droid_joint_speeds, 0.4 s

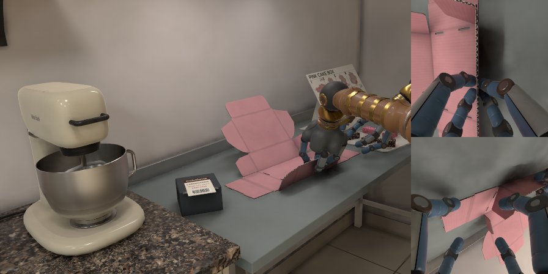R joints -33 -47 30 118 65 -41 -60, 394 -254 933, 58 51 -64, 48 42 77, 100, tips 0 -60 179, 60 0 179, 0 60 179, -60 0 179. L joints -8 -26 -19 119 0 -67 57, 398 -11 906, 37 -30 -88, -80 -59 -13, 9, tips 0 10 180, 20 0 179, 1 -18 180, -11 -1 181. Torso joints 605. Base. Camera -216 995 1351, 73 -63 -27, -67 -74 -8

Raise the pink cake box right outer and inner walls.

[-0.11, -0.04, 0.08, -0.05, 0.34, -0.02, -0.27, 0.29, 0.000, -0.054, 0.000, 0.056, 0.000, 0.000, 0.000, 0.056, 0.000, -0.055, 0.000, 0.000, 0.00, 0.00, 0.00, 0.00, 0.00, 0.00, 0.00, 1.00, 0.000, -0.027, -0.017, -0.039, 0.001, -0.023, -0.002, 0.043, -0.027, 0.046, -0.001, -0.031, 0.000, 0.000, 0.000, 0.000]
